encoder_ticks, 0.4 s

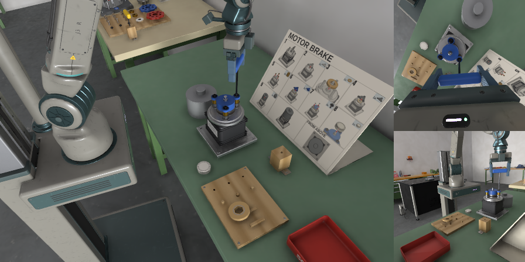R joints 20 21 27 103 -11 59 -130, 538 16 262, 0 0 -100, 63 78 0, 84. Torso joints 544. Base. Camera 247 -672 737, 15 70 -70, 95 -29 -8
2270,2292,2353,3215,1922,2717,573,84,544,0,0,2048

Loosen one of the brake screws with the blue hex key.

2310,2293,2398,3208,1913,2727,368,74,544,0,0,2048
